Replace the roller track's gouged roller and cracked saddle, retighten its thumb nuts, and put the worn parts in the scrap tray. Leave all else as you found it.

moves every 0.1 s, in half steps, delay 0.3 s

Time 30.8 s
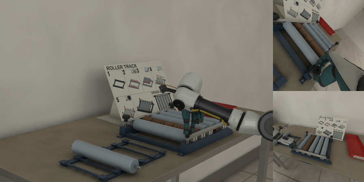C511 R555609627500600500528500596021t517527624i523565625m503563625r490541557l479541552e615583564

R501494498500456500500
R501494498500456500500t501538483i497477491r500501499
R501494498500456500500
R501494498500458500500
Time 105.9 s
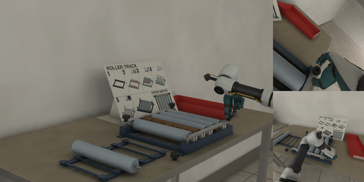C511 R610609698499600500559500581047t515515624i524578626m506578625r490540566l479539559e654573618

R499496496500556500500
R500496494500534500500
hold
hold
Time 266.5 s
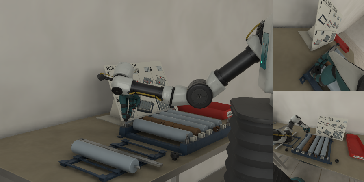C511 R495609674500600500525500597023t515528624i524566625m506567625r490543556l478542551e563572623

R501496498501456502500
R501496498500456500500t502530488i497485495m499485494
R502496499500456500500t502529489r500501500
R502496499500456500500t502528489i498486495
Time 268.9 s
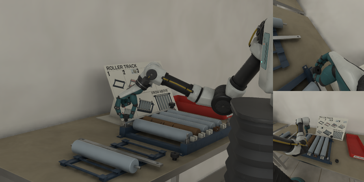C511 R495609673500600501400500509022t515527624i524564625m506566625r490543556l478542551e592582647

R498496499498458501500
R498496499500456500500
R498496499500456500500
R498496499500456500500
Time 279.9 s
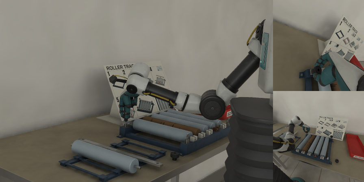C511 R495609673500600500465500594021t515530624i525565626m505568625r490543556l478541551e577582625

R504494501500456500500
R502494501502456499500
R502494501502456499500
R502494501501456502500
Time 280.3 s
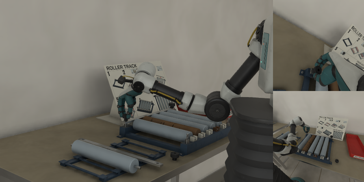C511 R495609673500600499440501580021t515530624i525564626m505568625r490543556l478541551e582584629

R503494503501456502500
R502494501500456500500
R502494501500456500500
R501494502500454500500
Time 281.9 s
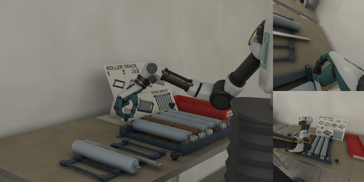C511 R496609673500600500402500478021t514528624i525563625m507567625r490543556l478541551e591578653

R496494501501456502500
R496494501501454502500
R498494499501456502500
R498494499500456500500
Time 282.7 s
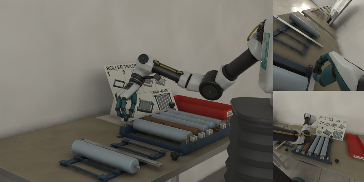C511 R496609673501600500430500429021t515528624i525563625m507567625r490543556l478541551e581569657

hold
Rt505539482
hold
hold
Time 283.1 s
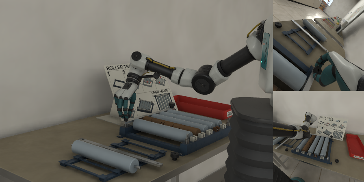C511 R496609674500600500448500415021t515528624i525563625m507567625r490543556l478541551e574563656

R495494497501482502500
R495494497501468502500
R497494497500466500500
R497494495500474500500
R497494495500484500500
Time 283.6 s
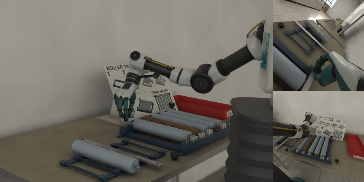C511 R496609674500600500454500411021t516528624i525563625m507567625r490543556l478541551e572562655

hold
hold
hold
Rt500521493i497490497m499491497
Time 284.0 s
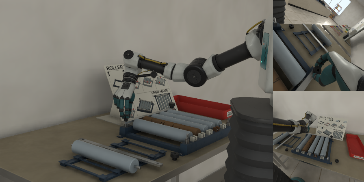C511 R496609674501600500468500405021t518528624i525563625m507566625r490543556l478541551e565556654

Rt501500500i500499500m500499500
Rt500498500i500502500m500502500
Rt500497500i500504500m501504500
Rt499491500i500511500m500511500r500499502l500499501
Rt497489500i499514500r500500504l500498505
Rt496490499i499509500m499506500r500499503l500499504
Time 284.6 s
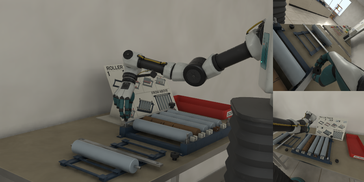C511 R495608673501600500468500405025t518525624i525565625m507567625r490543556l478541551e564555653

Rt498497500r500498506
Rt499501500l501500502
Rr500500503
R504496499501508502500r500500502
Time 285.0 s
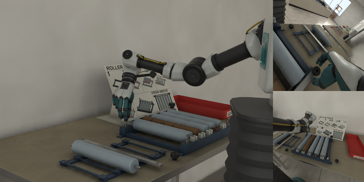C511 R495608673500600500468500405048t516515624i524578625m507577625r490542559l478540555e564555653

R504496499501522502500r500500502l500500502
R504498499500544500500
R503496497500564500500l500500502
R503496497500578500500r500500501
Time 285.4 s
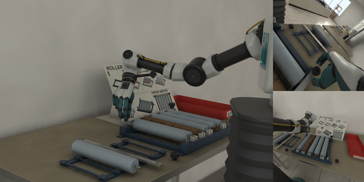C511 R495608673500600500467500406047t515515624i524578625m507577625r490541564l479540556e565556653

R503496495501582502500l500500501
R501496498498584501500
R501498496498584501500
R501496498500584500500
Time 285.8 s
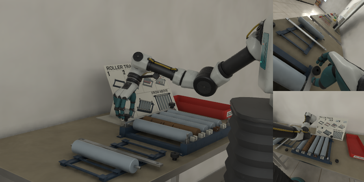C511 R495608674500600501435501424047t515515624i524578625m507577625r490540566l479540559e578567656

R501498496500584500500
R501496498501584502500
R501498498500584500500
R501498498502584499500
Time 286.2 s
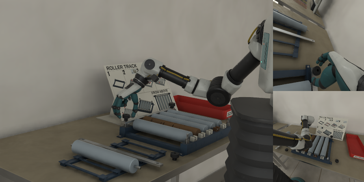C511 R495608674501600500405500470047t515515624i524578625m507577625r490540566l478540559e590576655

R501496498502582499500
R501498496502582499500
R501498498499584498500
R501498498499586498500
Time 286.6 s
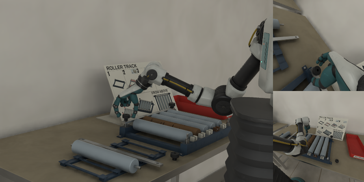C511 R495608674500600499403500525047t515515624i524578625m507577625r490540566l478540559e592583645

R501496498501584498500
R501496496501584498500
R501498496501584498500
R501498498501584498500
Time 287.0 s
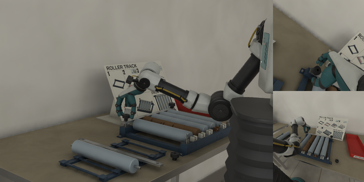C511 R495608674499600499430500572047t515515624i524578625m507577625r490540566l478540559e586585633

R501498498499584498500
R501496498499584498500
R501496498500584500500
R501496498502584499500
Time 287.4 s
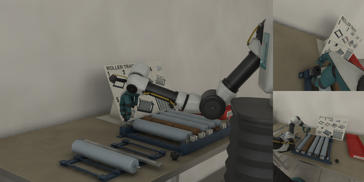C511 R495608674500600500478500598047t515515624i524578625m507577625r490540566l478540559e575581625

R501496498500584500500
R501494498500576500500
R502494499500562500500
R504494499500540500500
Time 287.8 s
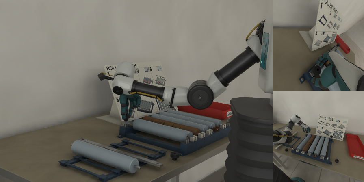C511 R495609673500600500532500595047t515515624i524578625m507577625r490540566l478540559e563571623

R504496499500520500500
R503496497
hold
hold
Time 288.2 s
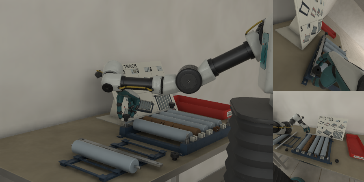C511 R495608674500600500568500573047t515515624i524578625m507577625r490540566l478540559e553558624

hold
hold
hold
R501498498
hold
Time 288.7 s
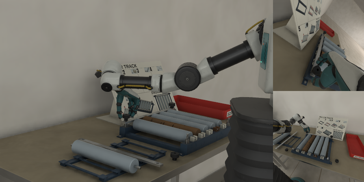C511 R495608674500600500570500571047t515515624i524578625m507577625r490540566l478540559e552556625

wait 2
Rt500505500i500495500m500496500
hold
Rt500505500i500495500m500496500
Rt500504500i500495500m500496500
Rt500504500i500495500m500496500
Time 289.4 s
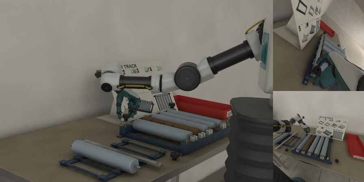C511 R495609674500600500570500571045t515516624i524577625m507577625r490540566l478540559e552556625

Rt500504500i500495500m500496500
Rt500504500i500495500m500496500
Rt500504500i500499500m500496500
Rt500504500m500501500
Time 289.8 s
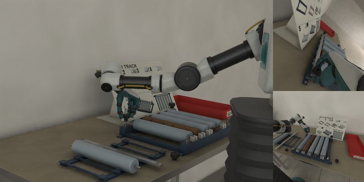C511 R495609674500600500570500571033t515522624i524570625m507571625r490540566l478540559e552556624

Rt500501500i499497500m499500500
Rt501515496i499489498m499492498r500500498l501500499
Rt503529489i498481494m499484494r500500497l501500497
Rt504535485i497479492m500482492
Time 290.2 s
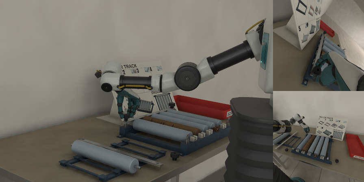C511 R495609674500600500570500571028t515526625i524569626m507569625r490540566l478540559e552556625

Rt503529489i497483494m500486494r500500497
Rr500500497l500500498
Rt504530488m499486494l500500498
Ri497483494m499485494r500500497l500501498
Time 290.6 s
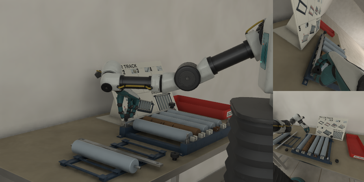C511 R495609674500600500570500571023t515528624i525566625m506567625r490540563l479540556e552556625

Rt504531487i497482494l500501498
Rt504532486r500501497l500501498
Rt504533486i497481493m500484493l500501498
R503494497500492500500r500501498l500501498
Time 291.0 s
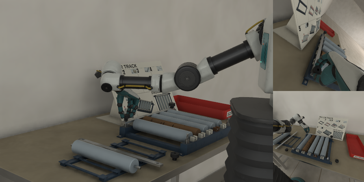C511 R495609674500600500570500571023t515529624i524566625m505567625r490540560l479540554e552556624

R503494497500484500500t504534485i496480493m500483493r500501498
R503496497500472500500
R501496498500462500500t503535483i496479492m501483492r499501499
R501496498500456500500t503536483r499501499
R501496498500456500500
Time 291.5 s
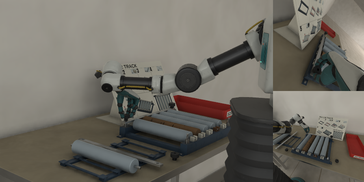C511 R495609674500600500567500575022t516529624i525566625m505566625r490542557l478542551e553558624

R501496498500456500500
R501496498500458500500
R501496498501458502500
R501496498501456502500
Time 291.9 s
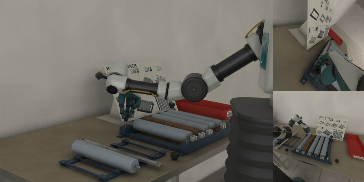C511 R495609673500600500545500589022t516529624i524566626m506566625r490542556l478542551e559567623

R501494498501456502500
R499494498500456500500
R499496498500458500500
R499496498500458500500
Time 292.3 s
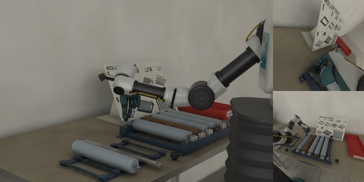C511 R495609673500600500518500598022t516529624i524566626m506566625r490543556l478542551e566574623

R501494498501456502500
R499494498501456502500
R499494498500456500500
R499494498500458500500
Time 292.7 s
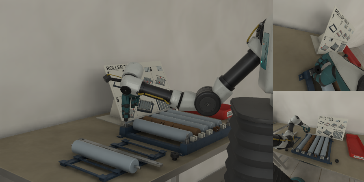C511 R495609673501600500489500599022t516528624i524566625m506566625r490543556l478542551e572579624

R499496498500458500500
R499496498501458502500
R499494498501456502500t503537483
R499494498500456500500
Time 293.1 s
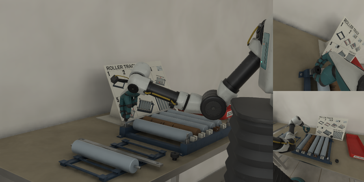C511 R495609674501600500461500592022t516528624i524566625m506566625r490543556l478542551e578582626

R499496498500456500500
R499496498498456501500
R499494498498456501500
R500494500500456500500
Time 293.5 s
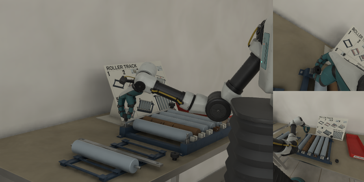C511 R495609674500600500437500578022t515528624i524566625m506566625r490543556l478542551e584585630

R499496498501458502500
R499496498501458502500
R499494498498456501500
R499494498498456501500
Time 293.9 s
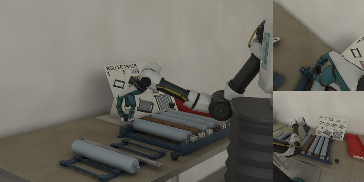C511 R495609674501600500417500556023t515528624i524566625m506566624r490543556l478542551e588585636

R498494499500458500500
R499496498500458500500
R499496498500456500500
R499494498498456501500
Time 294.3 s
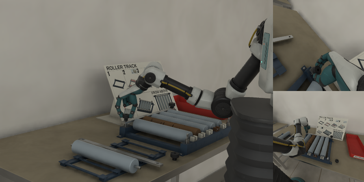C511 R495608674500600500405500530023t515528624i524566625m507566624r490543556l478542551e591583643

R498496499498456501500
R498496499500456500500
R499496496500456500500
R499496496500458500500
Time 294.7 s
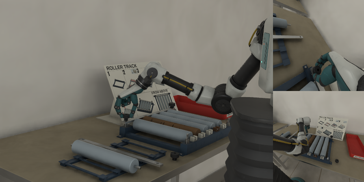C511 R495608674500600500400500503023t515528624i524565625m507566624r490543556l478542551e592580650

R497494497498458501500
R497494497498456501500
R497494497500456500500
R499496496500456500500
